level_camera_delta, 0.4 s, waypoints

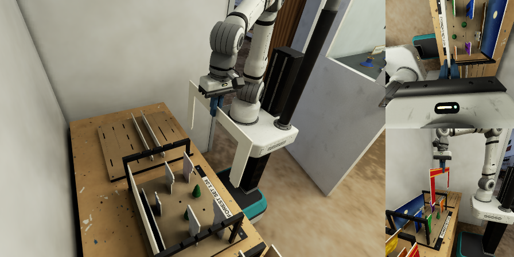R 92 377 551, -1 100 1, -89 0 -45, 4. Base. Camera 816, 4 63 77, 100 -6 0

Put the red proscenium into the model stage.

R535590468500500499496 B500500500
